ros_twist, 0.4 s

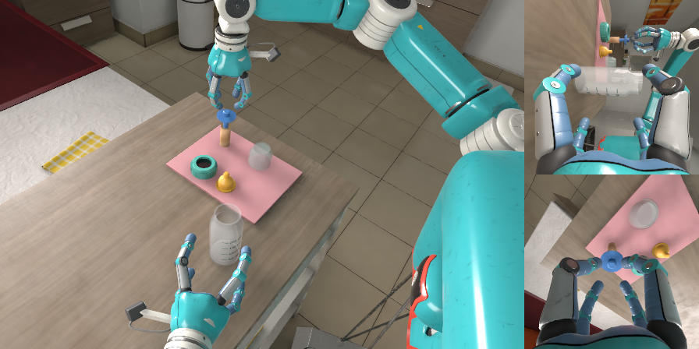R 584 -296 140, 0 -1 -100, 29 96 -1, 40, tips 0 -27 123, 26 0 123, 0 27 123, -27 0 123. L 459 43 78, 14 -98 -14, 71 0 70, 108, tips 0 61 123, 60 0 123, 0 -60 123, -60 0 123. Base. Camera 354 313 611, 14 -67 -73, -94 -32 12

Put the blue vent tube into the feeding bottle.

right_twist: {linear: {x: -0.001, y: 0.001, z: -0.006}, angular: {x: 0.00, y: 0.00, z: 0.00}}
right_gripper: {position: 0.028}
right_thumb: {thumb_x: 0.000, thumb_y: 0.015, thumb_z: -0.005}
right_index: {index_x: -0.026, index_y: 0.000, index_z: -0.008}
right_middle: {middle_x: 0.000, middle_y: -0.026, middle_z: -0.008}
right_ring: {ring_x: 0.026, ring_y: 0.000, ring_z: -0.008}
left_twist: {linear: {x: 0.001, y: -0.012, z: -0.004}, angular: {x: 0.00, y: 0.00, z: 0.00}}
left_gripper: {position: 0.108}
left_thumb: {thumb_x: 0.000, thumb_y: 0.000, thumb_z: 0.000}
left_index: {index_x: 0.000, index_y: 0.000, index_z: 0.000}
left_middle: {middle_x: 0.000, middle_y: 0.000, middle_z: 0.000}
left_ring: {ring_x: 0.000, ring_y: 0.000, ring_z: 0.000}
cmd_vel: {linear: {x: 0.000, y: 0.000}, angular: {z: 0.000}}
